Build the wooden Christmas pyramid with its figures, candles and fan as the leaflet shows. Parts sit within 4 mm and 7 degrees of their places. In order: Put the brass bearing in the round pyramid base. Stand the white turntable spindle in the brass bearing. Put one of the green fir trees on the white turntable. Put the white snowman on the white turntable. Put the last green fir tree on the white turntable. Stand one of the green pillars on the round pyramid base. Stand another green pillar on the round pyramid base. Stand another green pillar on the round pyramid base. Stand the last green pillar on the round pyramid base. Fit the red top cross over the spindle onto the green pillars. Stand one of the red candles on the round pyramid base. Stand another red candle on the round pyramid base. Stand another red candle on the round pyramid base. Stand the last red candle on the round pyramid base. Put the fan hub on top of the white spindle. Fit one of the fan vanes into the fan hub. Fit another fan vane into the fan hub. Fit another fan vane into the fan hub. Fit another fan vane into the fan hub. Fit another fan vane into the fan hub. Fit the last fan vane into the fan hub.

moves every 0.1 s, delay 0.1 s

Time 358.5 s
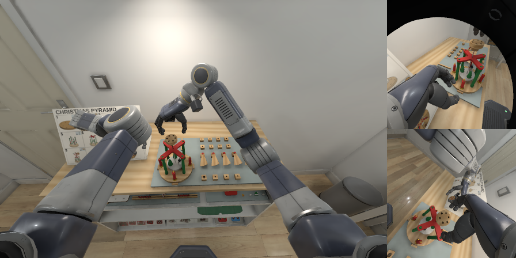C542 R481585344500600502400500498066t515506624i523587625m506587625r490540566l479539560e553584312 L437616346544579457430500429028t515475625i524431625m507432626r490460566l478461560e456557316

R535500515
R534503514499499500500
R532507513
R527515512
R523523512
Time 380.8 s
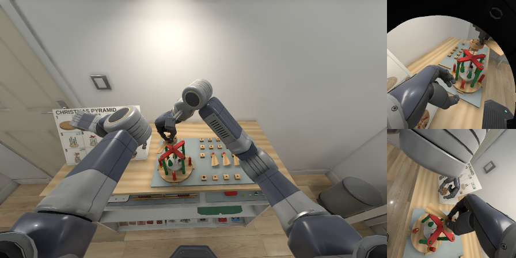C542 R474591339499600499409499542000t516537623i516557624m507545563r489543556l478542551e552592309 L437617346544579457430500429028t515475625i524431625m507432626r490460566l478461560e456557316

R502500499500494500500
R502499499500493500500
R502499498500493500500
R503499498500492500500
R503499498500491500500
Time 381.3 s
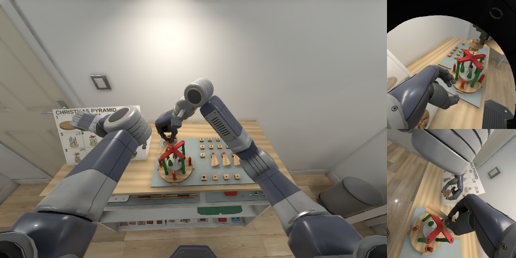C542 R475591339499600499404499529000t516537623i516557624m507545563r489543556l478542551e552592309 L437617346544579457430500429028t515475625i524431625m507432626r490460566l478461560e456557316

R503499499500491500500e503496503
R502499499500490500500
R502499499500489500500
R502499499500489500500
R502500499500488500500
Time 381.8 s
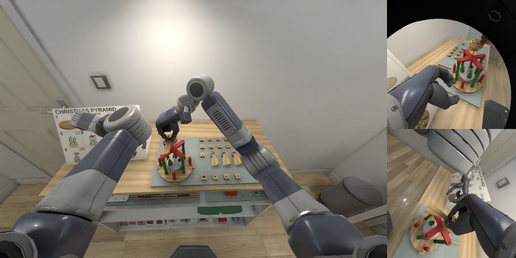C542 R476591339500600499400500509000t516537623i516557624m507545563r489543556l478542551e552589310 L437616346544579457430500429028t515475625i524431625m507432626r490460566l478461560e456557316

R503500498500488500500
R503499498500488500500
R503499499500488500500
R503500499500488500500
R502500498500488500500
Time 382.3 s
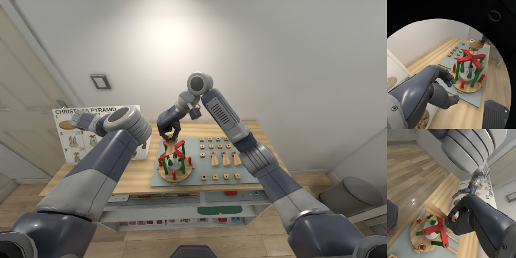C542 R477591339500600499401500488000t516537623i516557624m507545563r489543556l478542551e551587311 L437616346544579457430500429028t515475625i524431625m507432626r490460566l478461560e456557316

R502500498500488500500
R503500499500488500500
R502500499500489500500
R502499499500490500500
R503499499500490500500
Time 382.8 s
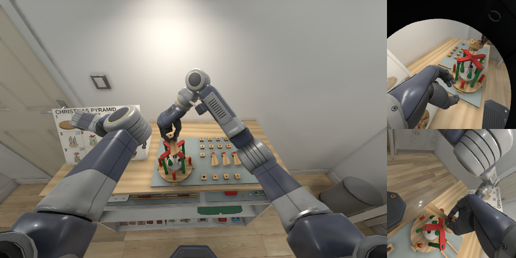C542 R478591339500600499407500464000t516537623i516557624m507545563r489543556l478542551e548584312 L437616346544579457430500429028t515475625i524431625m507432626r490460566l478461560e456557316

R503499499500490500500
R502499499500490500500
R501499500500491500500
R501499500500493500500
R502499499500494500500e499491502
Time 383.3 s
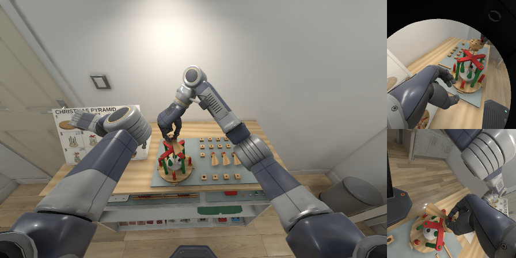C542 R478591339500600498414500449000t516537623i516557624m507545563r489543556l478542551e546581313 L437616346544579457430500429028t515475625i524431625m507432626r490460566l478461560e456557316

R502499499500494500500
R502500500500495500500
hold
hold
R501499498
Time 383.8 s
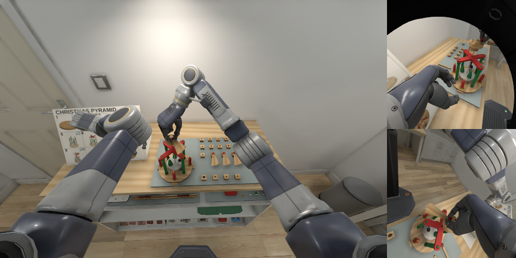C542 R479591340501600498418499442000t516537623i516557624m507545563r489543556l478542551e545579313 L437616346544579457430500429028t515475625i524431625m507432626r490460566l478461560e456557316

hold
hold
hold
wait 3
R502500499
R502501499
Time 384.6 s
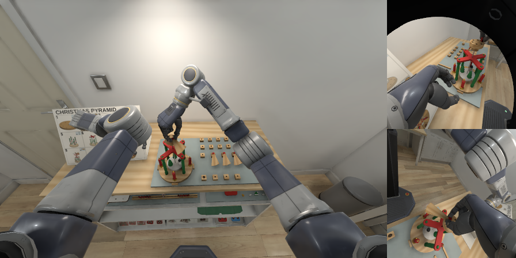C542 R479591340501600498418500442000t516537623i516557624m507545563r489543556l478542551e545579313 L437616346544579457430500429028t515475625i524431625m507432626r490460566l478461560e456557316

R502501498
hold
hold
R502500499
hold
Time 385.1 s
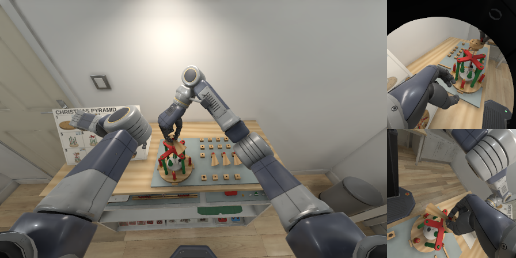C542 R479592339501600498418500442000t516537623i516557624m507545563r489543556l478542551e545579313 L437616346544579457430500429028t515475625i524431625m507432626r490460566l478461560e456557316

hold
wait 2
Rt501507498i501493498
Rt500501500i500499500
Rt500498500i500501500
Rt500497500i500502500
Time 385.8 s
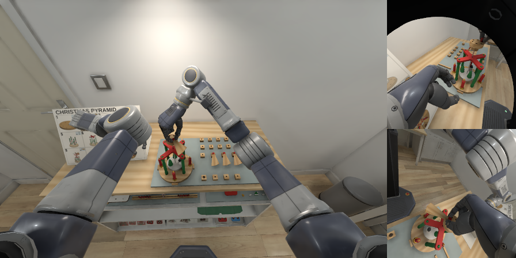C542 R479592340501600498418500442000t516536624i516558625m507545563r489543556l478542551e545579313 L437616346544579457430500429028t515475625i524431625m507432626r490460566l478461560e456557316

hold
Rt500499500
Rt500499500i500501500m500500502r500499502l500499501
Rt500498500i500502500m500497504r501497503l501498505
Rt499497501i499503501m500499507r500498506l500499503
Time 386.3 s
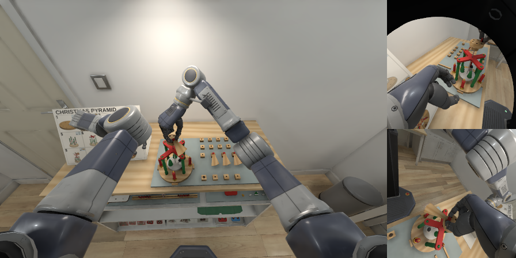C542 R479592340501600498418500442004t515533624i516560625m507544565r490541558l478541553e545579313 L437616346544579457430500429028t515475625i524431625m507432626r490460566l478461560e456557316

Rm500500504r500499504l501498505
Rm500500503r500500503l501499504
Rt500499500m499500502r500500502
Rr500500502
Rm500500502r500500502l500500502
Rm500500502r500500502
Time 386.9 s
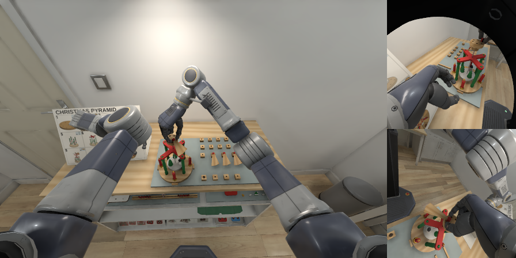C542 R479592340501600498418500442008t515530624i515563626m506543571r490540564l479539559e545579313 L437616346544579457430500429028t515475625i524431625m507432626r490460566l478461560e456557316

Rm500500502r500500502
Rm500500502
R501497498m500500502r500500501e503495502
R501493499m500501502
R501488499e503486503
R500482499
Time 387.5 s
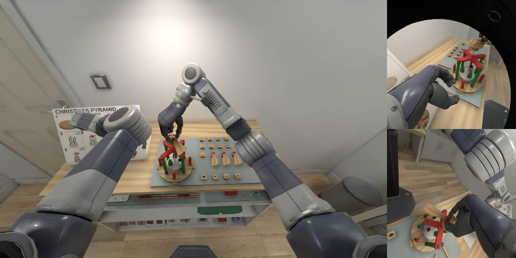C542 R479589340501600498418499442008t515530624i515563626m506543574r490540566l479539560e546577314 L437616346544579457430500429028t515475625i524431625m507432626r490460566l478461560e456557316

R503482500500501500500
R505484500500502500500i500501500e504488502
R514489504501506500500
R527496509501512500500
R535501513500515500500t500499500e532508498
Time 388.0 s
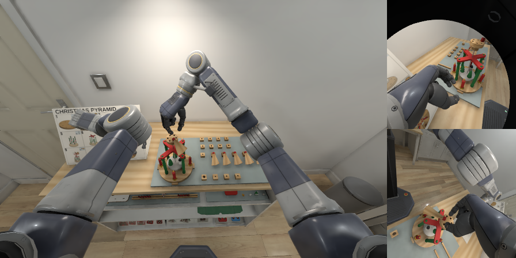C542 R486582342501600499413500451008t515530624i515563626m506544574r490540566l479539560e553572315 L437616346544579457430500429028t515475625i524431625m507432626r490460566l478461560e456556316

R538504515500516501500
R538504515501517500500i500501500
R538504515501517500500
R536506514501517500500i500502500
R533509513501517500500
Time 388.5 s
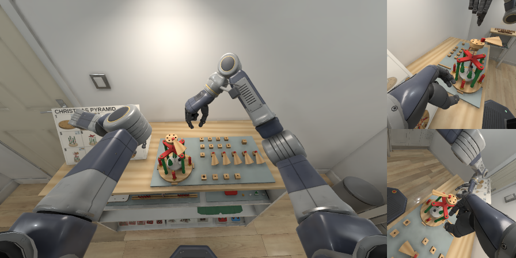C542 R504583350500600500402500478010t515529624i515564626m506544575r490540566l479539560e567576312 L436615346544579457430500429028t515475625i524431625m507432626r490460566l478461560e456556316

R530515511500514500500
R526522509500508500500e518512489
R522529508500504500500
R518534507
R514538506
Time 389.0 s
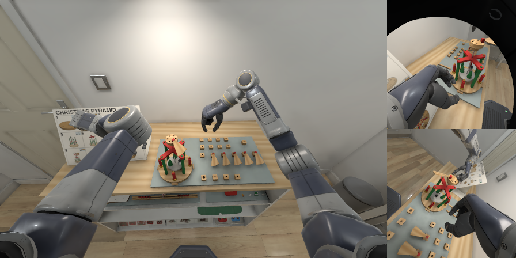C542 R519597357500600500400500497010t515529624i515565626m506544575r490540566l479539560e578585306 L436617346544579457430500429028t515475625i524431625m507432626r490460566l478461560e456557316

R511539506
R510540505
R511541504
R510539503
R506534501e502511493
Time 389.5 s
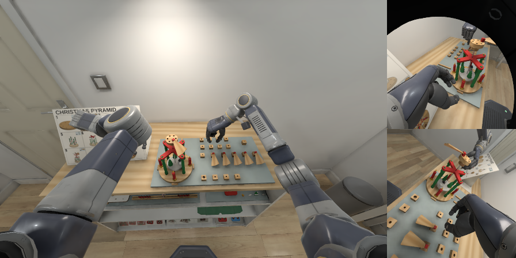C542 R525620360500600500400500497010t515529624i515565626m506544575r490540566l479539560e580596300 L436616346544579457430500429028t515475625i524431625m507432626r490460566l478461560e456557316

R503528500
R502524500
R501521500
R500520499
R501518499
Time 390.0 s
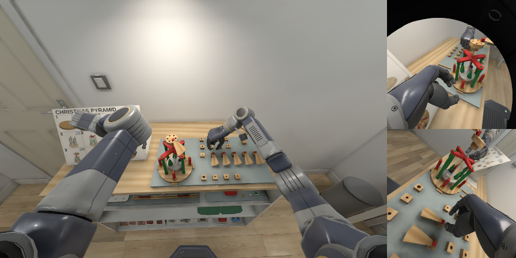C542 R527634361500600500400500497010t515529624i515565626m506544575r490540566l479539560e580602297 L436616346544579457430500429028t515475625i524431625m507432626r490460566l478461560e456557316

R501515499
R501509499
hold
hold
hold
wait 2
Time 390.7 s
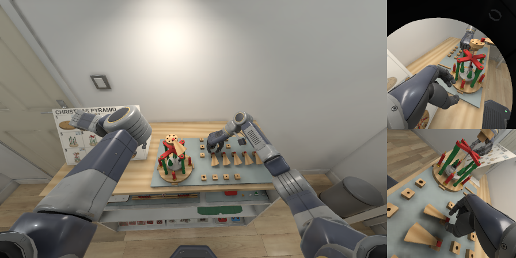C542 R527640361500600500400500497010t515529624i515565626m506544575r490540566l479539560e579604295 L436616346544579457430500429028t515475625i524431625m507432626r490460566l478461560e456557316

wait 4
R499499499
hold
hold
hold
R500500498
R501501498
R501502498i500499500
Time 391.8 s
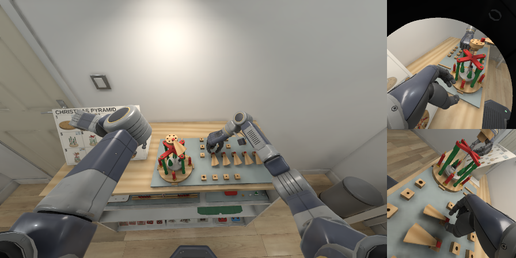C542 R527640361500600500400500497010t515529624i515565626m506544575r490540566l479539560e579604295 L436616346544579457430500429028t515475625i524431625m507432626r490460566l478461560e456557316

R501503498
R502503497501500499500t501501500i500498500
R502503497
R501503498500500500500t500503500i500496499
R500502499t500501500i500499500
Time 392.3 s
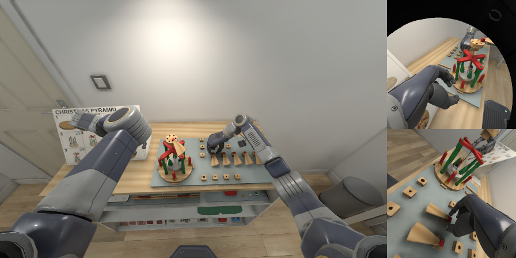C542 R528642360501600501400501497008t515530624i515563626m506544575r490540566l479539560e580606294 L436616346544579457430500429028t515475625i524431625m507432626r490460566l478461560e456557316

hold
R500500499
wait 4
R499499499t500502500i500497499
R498498499t501506499i501492498m500500498r500500499l500500498
Rt500504500i500496500m500499500r500500501l501500500
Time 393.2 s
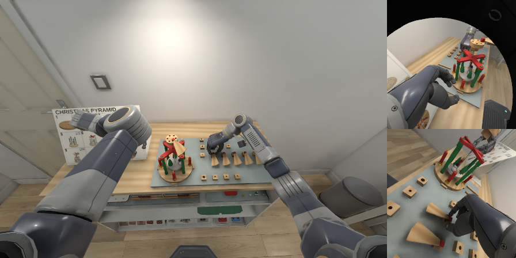C542 R527643360500600500400500497005t515532624i516561625m506544574r490540566l479539560e579606294 L436616346544579457430500429028t515475625i524431625m507432626r490460566l478461560e456557316

Rt500504499i500496499m500500499r500501500l500500499
Rt500508497i501492497m500500498r500501498l500500498
Rt501514495i502486494m500500497r500500497
Ri502487495m500500497r500500497l501500497
Rt501513495i502487495m500500497r500500497
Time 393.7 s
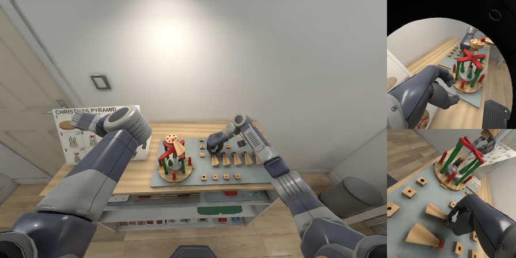C542 R527643361500600500400500497000t515537623i516557624m507544571r490540563l479539557e579606294 L436616346544579457430500429028t515475625i524431625m507432626r490460566l478461560e456557316

Rm500500497r500500497l501501498
Rm500500497r500500497l500500498
Ri502486495m500500497r500500497l500500498
hold
Rm500500497r500501497l500501498
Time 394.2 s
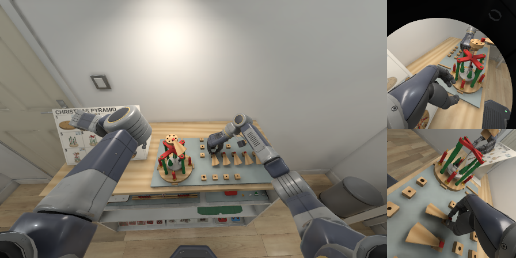C542 R527643360500600500400500497000t515537623i516557625m507544567r490540559l479540554e579606294 L436616346544579457430500429028t515475625i524431625m507432626r490460566l478461560e456557316

hold
hold
R501498499t502513496m500501498r500501499l500501499
R501496499
R501494499
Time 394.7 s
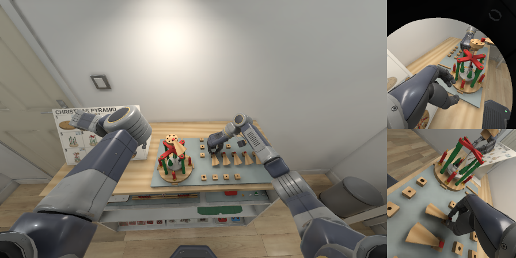C542 R527642360500600500400500497000t515537623i516557625m507545564r490542557l478541552e579605294 L436616346544579457430500429028t515475625i524431625m507432626r490460566l478461560e456557316

R501492498m500500499r499501499
R501488498
R500483499
R499479499
R499476499
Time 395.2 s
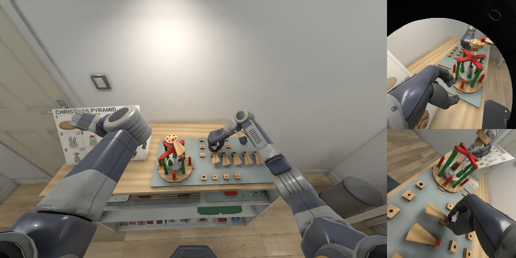C542 R527636360500600501400500497000t516537623i516556625m507545563r490543556l478541551e580604295 L436616346544579457430500429028t515475625i524431625m507432626r490460566l478461560e456557316

R498471499e503486508
R496467498500501500500
R493462496500502500500
R489459496500502500500
R488458495500502500500
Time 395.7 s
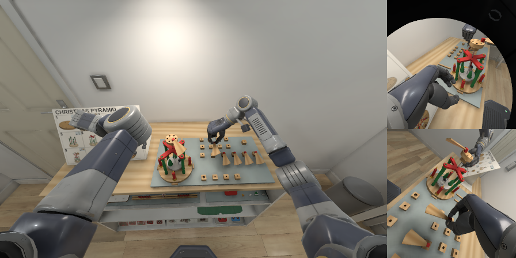C542 R525618360500600501400500499000t516537623i516556625m507545563r490543556l478541551e581597299 L436616346544579457430500429028t515475625i524431625m507432626r490460566l478461560e456557316

R488457495500502501500
R488457496500502501500e496477512
R489458496500502500500
R488461494500502500500
R484464493500503500500
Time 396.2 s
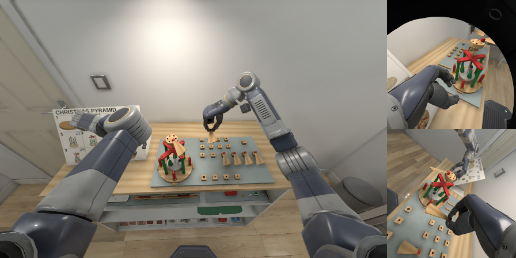C542 R518594358500600501400500503000t516537623i516556625m507545563r490543556l478541551e579586306 L436616346544579457430500429028t515475625i524431625m507432626r490460566l478461560e456557316

R478472490500507501500
R472480487500511501500
R468486484500512501500e492497504
R464490482501513501500
R462491481501514501500
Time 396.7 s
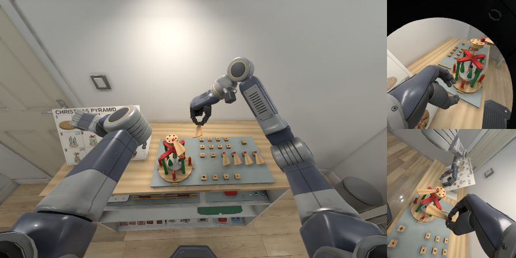C542 R503582352499600501402499520000t516537623i516556625m507545563r490543556l478541551e574580309 L436616346544579457430500429028t515475625i524431625m507432626r490460566l478461560e456557316

R462491482500514502500
R465494484500512502500
R468498485500510501500
R473502486500507501500
R477505487501504501500e490500501
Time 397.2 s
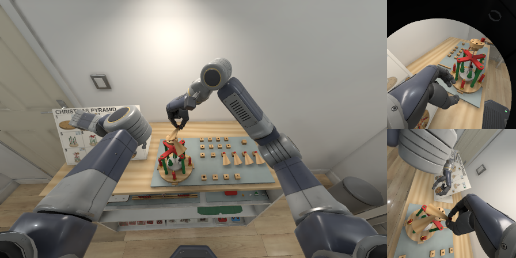C542 R484579343497600502409497542000t516537623i516556625m507545563r490543556l478541551e565579312 L437616346544579457430500429028t515475625i524431625m507432626r490460566l478461560e456557316

R481507488501503501500
R485509489
R491509493500501500500
R496508497
R500509498
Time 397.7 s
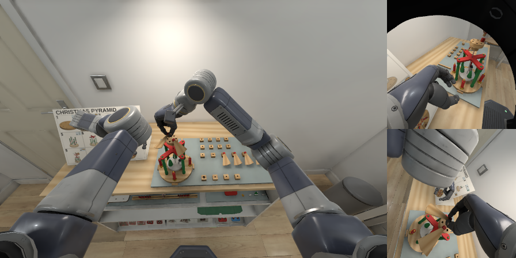C542 R475585339497600503411496545000t516537623i516556625m507545563r490543556l478541551e560581312 L437617346544579457430500429028t515475625i524431625m507432626r490460566l478461560e456557316

R501509498
R501507499
R501505499
R501503499
hold
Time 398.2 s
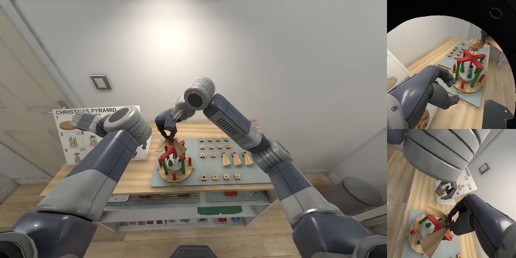C542 R475589339497600503411496545000t516537623i516556625m507545563r490543556l478541551e561584311 L436617346544579457430500429028t515475625i524431625m507432626r490460566l478461560e456557316

hold
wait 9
R501501499
hold
R501501498
R500501498
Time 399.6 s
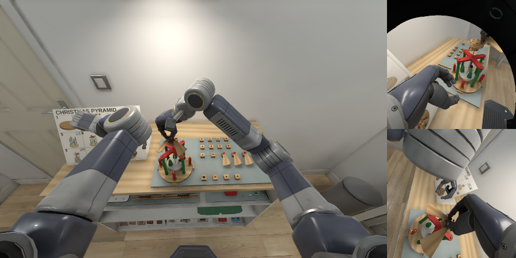C542 R475589339497600503411496545000t516537623i516556625m507545563r490543556l478541551e561584311 L437617346544579457430500429028t515475625i524431625m507432626r490460566l478461560e456557316

hold
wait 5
R501499498
R502499498
hold
hold
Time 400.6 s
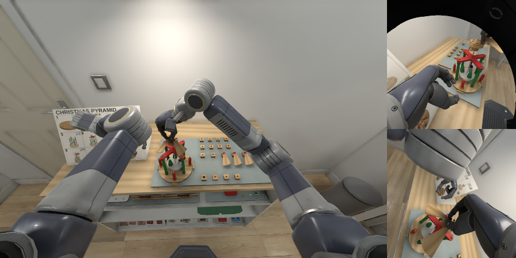C542 R475589338497600503411496545000t516537623i516556625m507545563r490543556l478541551e561585311 L437617346544579457430500429028t515475625i524431625m507432626r490460566l478461560e456557316

R501500498
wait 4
Rt503514495i502487495
hold
hold
hold
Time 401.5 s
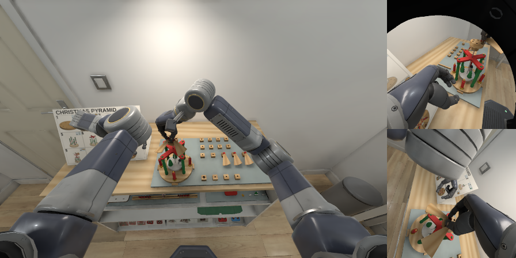C542 R475589338497600503411496545000t516537623i516556625m507545563r490543556l478541551e561585311 L437617346544579457430500429028t515475625i524431625m507432626r490460566l478461560e456557316

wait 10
R500499499
hold
hold
hold
R501499499
hold
Rt501513495
hold
hold
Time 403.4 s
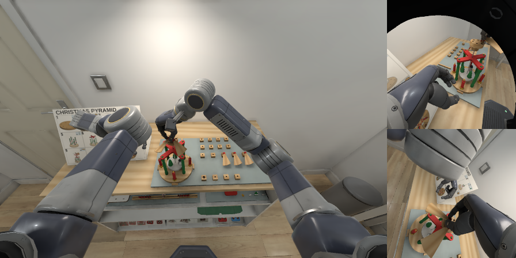C542 R475589338497600503411496545000t516537623i516556625m507545563r490543556l478541551e561585311 L437617346544579457430500429028t515475625i524431625m507432626r490460566l478461560e456557316

hold
hold
R500500499
hold
R501500499
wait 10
R500500499
R500501499
hold
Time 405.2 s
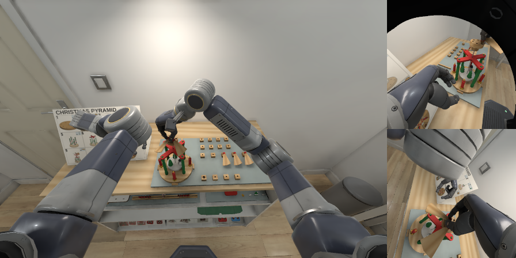C542 R475590339497600503411496545000t516537623i516556625m507545563r490543556l478541551e561585311 L437617346544579457430500429028t515475625i524431625m507432626r490460566l478461560e456557316

R500501498
hold
R501500499
hold
hold
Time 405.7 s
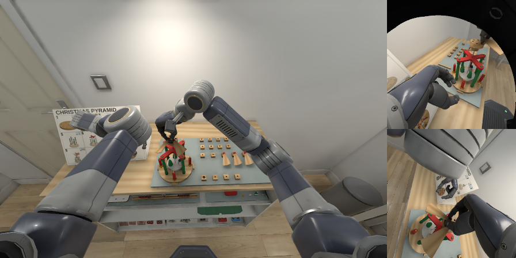C542 R475590339497600503411496545000t516537623i516556625m507545563r490543556l478541551e561585311 L437617346544579457430500429028t515475625i524431625m507432626r490460566l478461560e456557316

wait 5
R501500499
R501501499
R501502498
R501501498500499500500
R501500499500497500500
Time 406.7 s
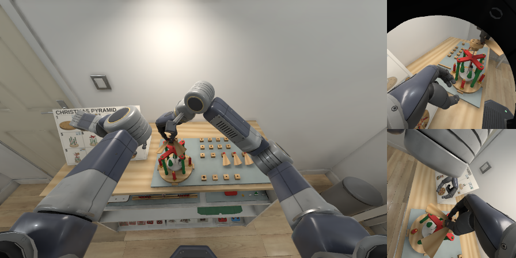C542 R475591338497600503411496545000t516537623i516556625m507545563r490543556l478541551e561586311 L437617346544579457430500429028t515475625i524431625m507432626r490460566l478461560e456557316

R501499499500494500500
R502499499500493500500
R502500498500493500500
R502500498500492500500
R502499498500491500500
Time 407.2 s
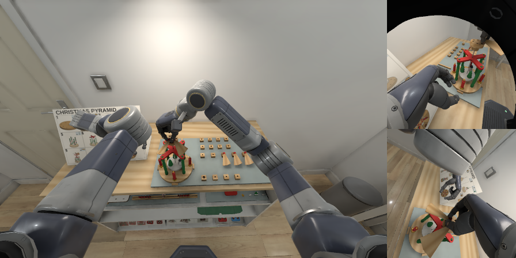C542 R475591338497600502406496532000t516537623i516556625m507545563r490543556l478541551e561586311 L437617346544579457430500429028t515475625i524431625m507432626r490460566l478461560e456557316

R502499499500490500500
R502499499500489501500t500513495i503486494
R503500499500489501500
R503500498500489500500
R503499498500489500500e500495502
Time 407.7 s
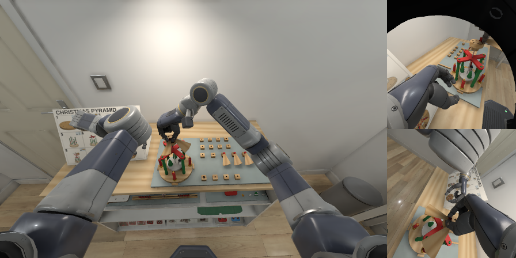C542 R476591338496600501401496515000t515537623i517556624m507545563r490543556l478541551e561586311 L437617346544579457430500429028t515475625i524431625m507432626r490460566l478461560e456557316

R503499499500488500500
R503499500500488500500
R502499499500488500500
R502499499500488500500t503513496i501487495
R503499499500488500500
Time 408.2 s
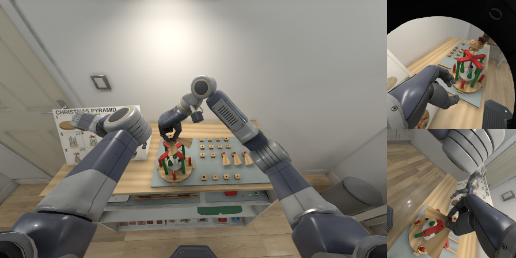C542 R477591338496600500400496491000t515537623i518556624m507545563r490543556l478541551e560584311 L437617346544579457430500429028t515475625i524431625m507432626r490460566l478461560e456557316

R503499499500488500500
R503499499500488500500
R503500499500488500500
R502500499500489500500
R502499500501490500500
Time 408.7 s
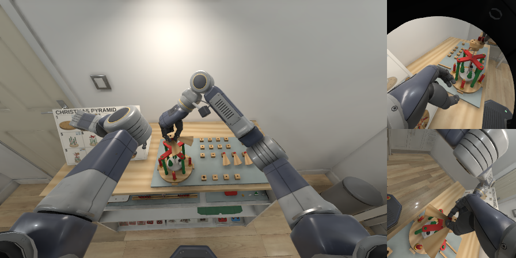C542 R478591339496600499406496467000t515537623i517556625m507545563r490543556l478541551e556582313 L437617346544579457430500429028t515475625i524431625m507432626r490460566l478461560e456557316

R502499500501490500500
R502499499500491500500
R502499499500492500500
R502499499500492500500
R501500500500493500500
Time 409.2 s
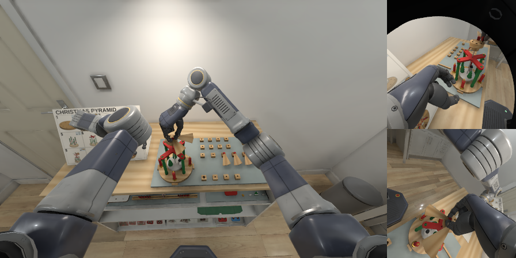C542 R479591339496600499413496451000t515537623i517556625m507545563r490543556l478541551e553579313 L437617346544579457430500429028t515475625i524431625m507432626r490460566l478461560e456557316

R501500500500494500500
R501500499500496500500
R501499498500498500500t503513495
hold
hold
